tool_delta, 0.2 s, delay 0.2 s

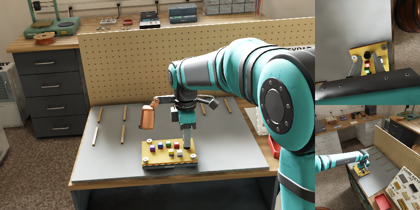R 53 606 853, 0 100 0, 4 0 -100, 31. Base. Camera 1412, -3 49 87, 100 6 0

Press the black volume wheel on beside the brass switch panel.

R494502455500500500539 B500500500
